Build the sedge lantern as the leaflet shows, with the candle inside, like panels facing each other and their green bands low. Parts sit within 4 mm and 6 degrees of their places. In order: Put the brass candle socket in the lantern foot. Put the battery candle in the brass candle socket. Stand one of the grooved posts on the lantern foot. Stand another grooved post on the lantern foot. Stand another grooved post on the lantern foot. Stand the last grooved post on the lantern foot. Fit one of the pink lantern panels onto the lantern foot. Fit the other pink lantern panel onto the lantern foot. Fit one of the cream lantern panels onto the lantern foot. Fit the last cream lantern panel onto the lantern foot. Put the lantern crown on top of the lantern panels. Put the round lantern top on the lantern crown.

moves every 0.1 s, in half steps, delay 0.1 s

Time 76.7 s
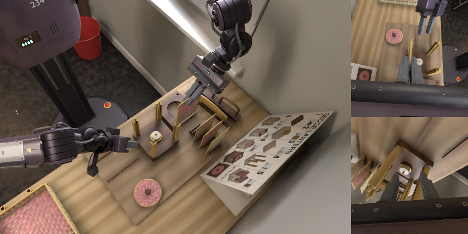C562 R476701326546584527412541523039e371651297 L515656340449574457436499577002e515602440

R504508474473476494500 L422498452
R504506476473476494500 L445504465498502500500
R506508477473476492500 L467512481
R506510477473476492500 L485510492
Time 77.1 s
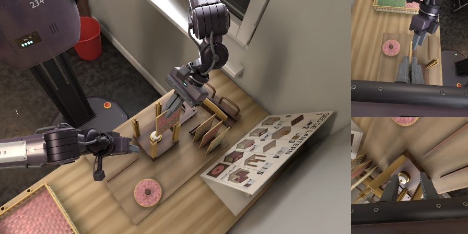C562 R477703320547587518412548497039e372649296 L502657332448574457436500577002e516604436

R506508475473476494500
R504506474473476494500
R504506476473476492500
R504508476473476492500e500504502
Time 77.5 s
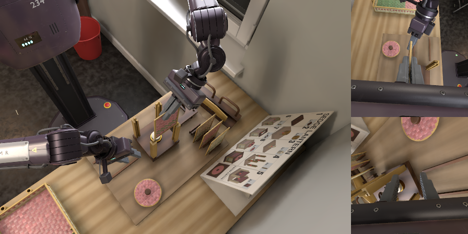C562 R479705314548587509418549470039e372647296 L502658331448574457436500577002e516604436

R506508477473476494500
R506508477475476494500
R508506475475476492500
R506506477473476492500
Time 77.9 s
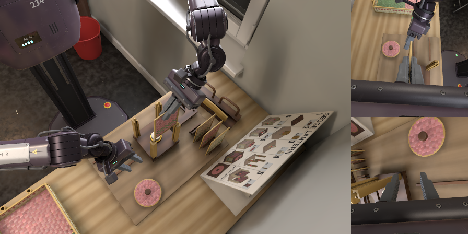C562 R481707309551586501428544446039e371646295 L502658331448574457436500577002e516604436

R506504477473476492500 L496498501
R506506477473476492500
R506506475473476492500
R506506477473476494500
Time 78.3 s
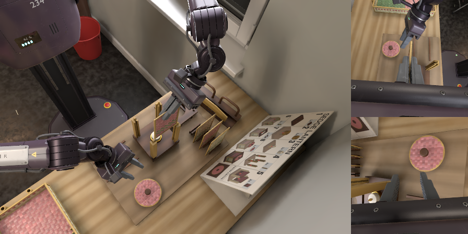C562 R483709303557582493442534426039e369645294 L502658331448574457436500577002e516604436

R506506477473476494500
R506506477473476492500
R508506477473476492500
R507504479473474492500
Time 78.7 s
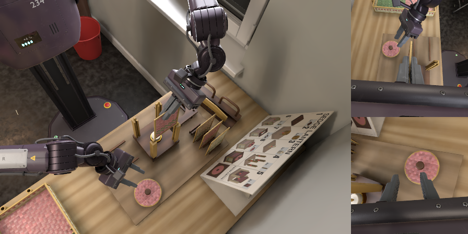C562 R485711298562577487459519411039e367644294 L502658331448574457436500577002e516604436

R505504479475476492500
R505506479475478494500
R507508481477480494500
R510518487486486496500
